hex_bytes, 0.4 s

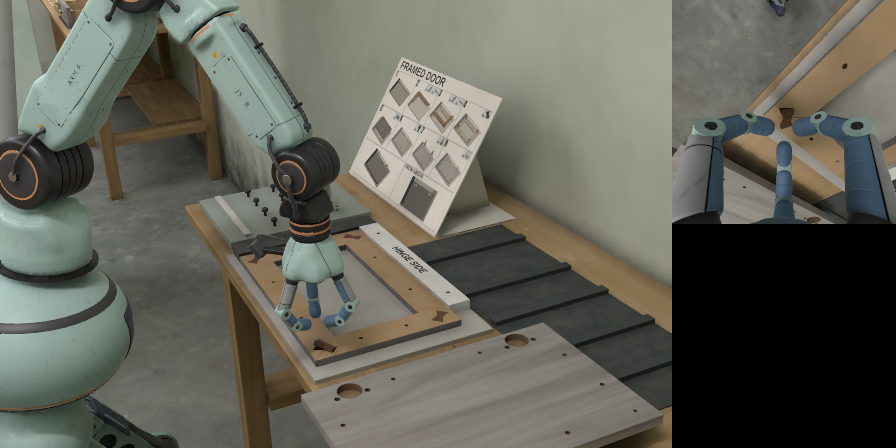R -64 650 1074, 0 100 1, 79 0 61, 23, tips 0 -20 133, 17 9 132, -17 10 133. Base. Camera 699, -2 41 91, 100 5 0

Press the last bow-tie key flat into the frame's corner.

8097E77F1800800800D6D80080080080C7FB803800800800800800800
